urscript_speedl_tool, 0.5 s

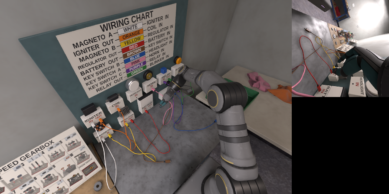R 50 567 522, -39 91 15, -58 -12 -81, 12, tips 13 22 105, 13 57 105, 6 36 61. Base. Camera 800, -6 69 72, 100 8 0

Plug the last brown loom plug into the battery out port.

speedl(in_tool([0.111, 0.131, 0.062, 0.02, 0.87, -0.58]), a=5)
rq_move(218)
set_thumb([0.000, 0.000, 0.000])
set_index([0.000, 0.000, 0.000])
set_middle([-0.002, 0.000, 0.001])
set_base([0.000, 0.000, 0.000])
